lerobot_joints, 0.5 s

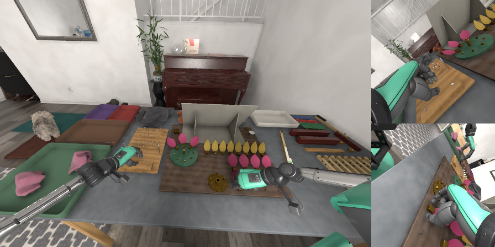R joints 80 102 -121 119 118 -22 -93, 294 -354 29, 24 -10 -97, 35 94 0, 18, tips 15 24 125, 15 70 125, 6 43 74, -10 40 66, -21 39 59. L joints 44 46 -67 98 30 -21 29, 545 74 80, 34 -25 -91, -72 55 -42, 15, tips 15 -31 125, 21 -62 126, 4 -62 126, -12 -62 122, -28 -65 109. Torso joints 321. Base. Camera 108 -27 592, 76 -25 -60, -30 -95 2
{"right_j1.pos": 79.7, "right_j2.pos": 102.2, "right_j3.pos": -120.7, "right_j4.pos": 118.7, "right_j5.pos": 117.6, "right_j6.pos": -22.1, "right_j7.pos": -92.8, "right_grip.pos": 18, "right_thumb_x.pos": 14.6, "right_thumb_y.pos": 24.0, "right_thumb_z.pos": 124.6, "right_index_x.pos": 15.0, "right_index_y.pos": 70.0, "right_index_z.pos": 125.2, "right_middle_x.pos": 6.3, "right_middle_y.pos": 43.2, "right_middle_z.pos": 74.2, "right_ring_x.pos": -10.1, "right_ring_y.pos": 40.3, "right_ring_z.pos": 66.0, "right_little_x.pos": -21.2, "right_little_y.pos": 39.3, "right_little_z.pos": 59.3, "left_j1.pos": 44.2, "left_j2.pos": 46.5, "left_j3.pos": -66.7, "left_j4.pos": 98.2, "left_j5.pos": 30.0, "left_j6.pos": -21.0, "left_j7.pos": 29.2, "left_grip.pos": 16, "left_thumb_x.pos": 15.2, "left_thumb_y.pos": -31.5, "left_thumb_z.pos": 124.6, "left_index_x.pos": 21.0, "left_index_y.pos": -62.0, "left_index_z.pos": 125.7, "left_middle_x.pos": 4.1, "left_middle_y.pos": -61.9, "left_middle_z.pos": 125.5, "left_ring_x.pos": -12.5, "left_ring_y.pos": -62.2, "left_ring_z.pos": 121.7, "left_little_x.pos": -27.6, "left_little_y.pos": -64.5, "left_little_z.pos": 109.1, "t1.pos": 321.0, "forward.pos": 0.0, "left.pos": 0.0, "turn_left.pos": 0.0}

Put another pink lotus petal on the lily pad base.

{"right_j1.pos": 79.7, "right_j2.pos": 102.3, "right_j3.pos": -120.7, "right_j4.pos": 118.7, "right_j5.pos": 117.6, "right_j6.pos": -22.1, "right_j7.pos": -92.8, "right_grip.pos": 4, "right_thumb_x.pos": 14.7, "right_thumb_y.pos": 34.7, "right_thumb_z.pos": 124.7, "right_index_x.pos": 15.1, "right_index_y.pos": 61.1, "right_index_z.pos": 125.4, "right_middle_x.pos": 6.2, "right_middle_y.pos": 43.4, "right_middle_z.pos": 73.8, "right_ring_x.pos": -10.1, "right_ring_y.pos": 40.5, "right_ring_z.pos": 65.8, "right_little_x.pos": -21.0, "right_little_y.pos": 39.3, "right_little_z.pos": 59.3, "left_j1.pos": 44.2, "left_j2.pos": 46.5, "left_j3.pos": -66.8, "left_j4.pos": 98.2, "left_j5.pos": 30.0, "left_j6.pos": -21.0, "left_j7.pos": 29.2, "left_grip.pos": 16, "left_thumb_x.pos": 15.2, "left_thumb_y.pos": -31.6, "left_thumb_z.pos": 124.6, "left_index_x.pos": 21.0, "left_index_y.pos": -61.6, "left_index_z.pos": 125.7, "left_middle_x.pos": 4.1, "left_middle_y.pos": -62.2, "left_middle_z.pos": 125.5, "left_ring_x.pos": -12.5, "left_ring_y.pos": -62.2, "left_ring_z.pos": 121.8, "left_little_x.pos": -27.6, "left_little_y.pos": -64.5, "left_little_z.pos": 109.1, "t1.pos": 321.0, "forward.pos": 0.0, "left.pos": 0.0, "turn_left.pos": 0.0}
